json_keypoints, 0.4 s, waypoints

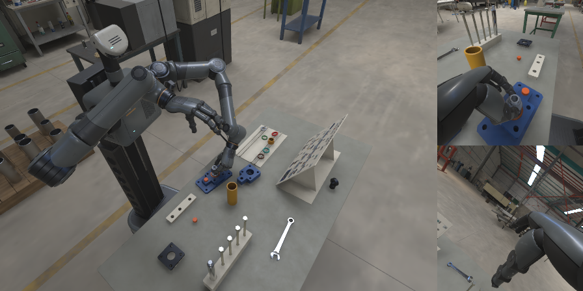R 539 -118 1332, 50 1 -86, 86 0 50, 96, tips 17 -13 122, 29 106 123, 6 107 125, -18 107 121. L 445 76 863, -54 -23 -81, -51 85 10, 11, tips 16 -26 123, 25 -63 125, 6 -45 64, -14 -42 57. Base. Camera 863 -628 1839, -35 62 -70, 90 44 -6
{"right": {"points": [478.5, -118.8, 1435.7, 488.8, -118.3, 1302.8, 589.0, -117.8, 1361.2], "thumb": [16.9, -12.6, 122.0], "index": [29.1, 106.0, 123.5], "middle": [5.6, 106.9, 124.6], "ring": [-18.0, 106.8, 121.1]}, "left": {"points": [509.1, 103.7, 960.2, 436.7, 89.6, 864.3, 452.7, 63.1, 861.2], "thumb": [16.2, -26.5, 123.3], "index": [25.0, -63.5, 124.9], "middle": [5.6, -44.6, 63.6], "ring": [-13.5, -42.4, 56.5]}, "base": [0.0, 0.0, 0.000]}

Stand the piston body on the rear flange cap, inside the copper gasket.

{"right": {"points": [477.9, -119.2, 1435.9, 488.2, -118.8, 1303.0, 588.4, -118.2, 1361.5]}, "left": {"points": [508.9, 103.6, 949.5, 439.4, 84.9, 853.0, 449.7, 67.8, 851.0], "thumb": [20.3, -41.2, 119.4], "index": [24.0, -49.4, 120.1], "middle": [5.6, -44.2, 63.9], "ring": [-13.4, -42.4, 56.4]}}
